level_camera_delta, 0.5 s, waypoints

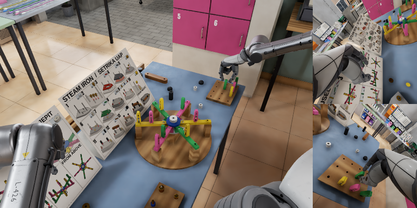R 343 727 1024, 0 100 0, -88 0 48, 10, tips 15 32 134, 17 69 136, 7 47 80, -11 43 71. L -288 560 405, 0 100 0, 7 0 -100, 32, tips 15 -27 134, 25 -75 135, 7 -75 135, -11 -44 71. Base. Camera 804, -1 66 76, 100 2 0

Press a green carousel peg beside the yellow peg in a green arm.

R500509500501500500501t500499500i500500499m500500500r500500499 L500500500500500499501t500501500i500501500m500500500r500500500 B499499500
